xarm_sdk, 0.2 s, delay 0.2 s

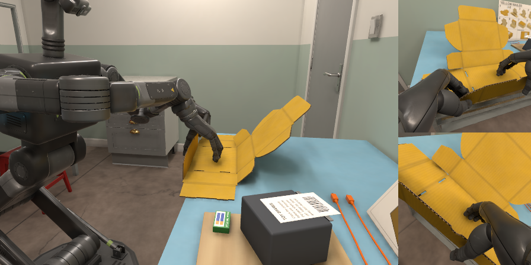R 515 98 25, -16 0 -99, 92 37 -15, 83, tips 15 -2 125, 21 96 125, 4 95 125, -12 97 122, -28 98 106. L 448 271 46, 14 -66 -74, -98 -20 0, 0, tips 16 -36 125, 22 -52 126, 4 -50 125, -13 -48 122, -27 -49 109. Base. Camera 797 -708 356, -32 90 -29, 94 34 0
right.set_servo_cartesian([514.8, 97.9, 25.2, -171.6, -3.6, 111.3])
right.set_gripper_position(731)
right.move_thumb(15.4, -2.2, 124.8)
right.move_index(21.4, 95.9, 124.9)
right.move_middle(3.7, 94.7, 125.3)
right.move_ring(-12.4, 97.0, 121.8)
right.move_little(-27.7, 97.6, 105.9)
left.set_servo_cartesian([447.5, 270.8, 46.4, -180.0, -42.2, -78.4])
left.set_gripper_position(1)
left.move_thumb(15.6, -36.1, 124.7)
left.move_index(22.1, -52.1, 126.2)
left.move_middle(4.3, -50.3, 125.1)
left.move_ring(-12.5, -48.1, 121.8)
left.move_little(-27.2, -48.8, 109.5)
base.move(0.0, 0.0, 0.0)

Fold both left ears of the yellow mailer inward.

right.set_servo_cartesian([513.1, 96.8, 14.5, -169.9, -3.7, 111.3])
right.set_gripper_position(755)
right.move_thumb(15.9, -1.0, 124.4)
right.move_index(21.5, 95.9, 124.9)
right.move_middle(4.8, 102.9, 126.3)
right.move_ring(-12.3, 97.2, 121.8)
right.move_little(-27.6, 97.7, 106.0)
left.set_servo_cartesian([443.3, 302.3, 63.7, -180.3, -42.4, -79.0])
left.set_gripper_position(29)
left.move_thumb(15.6, -34.2, 124.4)
left.move_index(22.7, -54.9, 126.0)
left.move_middle(4.4, -53.1, 124.8)
left.move_ring(-12.4, -51.1, 121.6)
left.move_little(-27.1, -51.9, 109.4)
